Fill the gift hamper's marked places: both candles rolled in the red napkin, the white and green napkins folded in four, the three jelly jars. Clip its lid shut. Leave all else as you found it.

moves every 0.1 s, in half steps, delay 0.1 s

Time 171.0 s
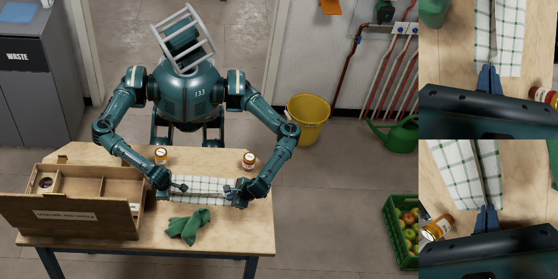C549 R472891521508595531496532405002e410838552 L531890515458583538522469592002e589847561

hold
R500498500502500499500
hold
hold
hold
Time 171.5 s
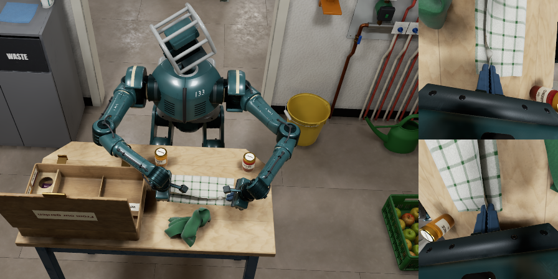C549 R472891521508594532496532405002e411839552 L531890515458583538523469592002e588847561

R500500500500500500514 L500500500500500500515
R498500501500500500506 L500500500500500500507
R498500501500500500507 L500502500500500500510
hold
R500500500500500500514 L499500498502500499511
R498500501
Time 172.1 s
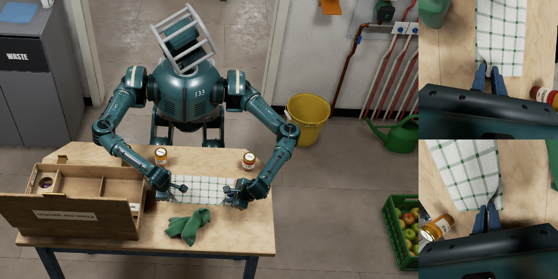C549 R472891521508594532496532405005e410839552 L531890515458583538523469592014e588847561

R498500501501500502520 L497500499500500500506
hold
R500498500498500501500
R500488491494500501500 L502490492496496497500
R500476482489502501500 L504478482490494494500
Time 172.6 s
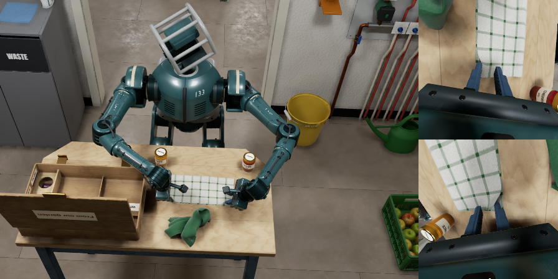C549 R472891521508595532496532405025e410839552 L531890514458582538523469592026e588847561

R499470480487502500500 L505472479486494491500
R499470485487502500503 L506472481486494491503
R504468498488506502500 L510470490486486491500
R510466510486512503506 L517468502488478490503
R512466514486516503500 L518466509488476490500
